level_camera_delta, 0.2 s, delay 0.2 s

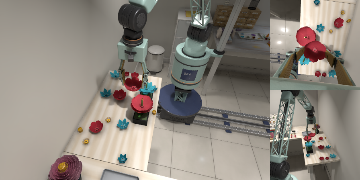R -11 562 628, 0 100 1, -97 -1 25, 97. Base. Camera 788, 0 70 71, 100 0 0

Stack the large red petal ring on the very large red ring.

R535500451499496500495
